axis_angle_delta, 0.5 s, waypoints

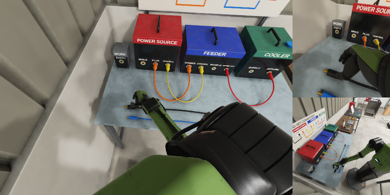R 498 -210 72, 30 33 -90, 80 -60 4, 39, tips 15 20 124, 24 74 125, 6 74 126, -10 40 66. Base. Head -33 58. Camera 107 -38 800, 44 -29 -85, -55 -84 0

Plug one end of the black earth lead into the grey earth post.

position: 1.2 2.4 -0.9; rotation: 0.47 -0.30 0.83 1.8; thumb: 0.0 0.0 0.0; index: -0.1 0.0 0.0; middle: 0.0 0.0 0.0; ring: 0.0 0.0 0.0
base: 0.0 0.0 0.0
